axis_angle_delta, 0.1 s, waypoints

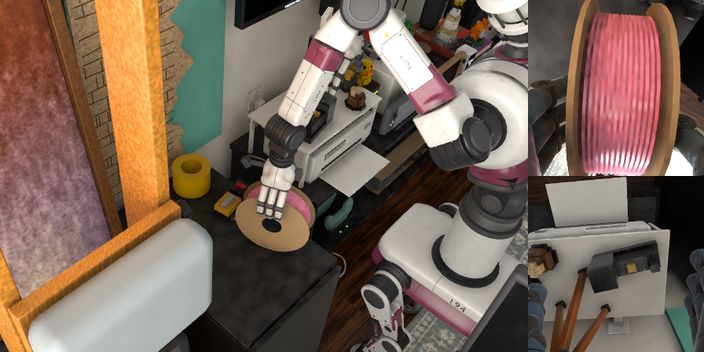R 527 61 325, 0 0 -100, 0 100 0, 126, tips 0 -75 145, 23 74 147, 0 74 147, -23 74 147. L 441 419 157, 0 0 -100, 41 -91 0, 74, tips 0 48 145, 23 -43 147, 0 -43 147, -23 -43 147. Camera -121 1204 1206, 43 -56 -71, -74 -67 8

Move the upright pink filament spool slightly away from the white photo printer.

right position: 0.0 0.0 0.0
left position: 0.0 0.0 -0.2; rotation: -0.54 0.79 -0.30 0.2; gripper: 6.6; thumb: 0.0 -0.4 0.0; index: 0.0 0.5 0.0; middle: 0.0 0.5 0.0; ring: 0.0 0.5 0.0
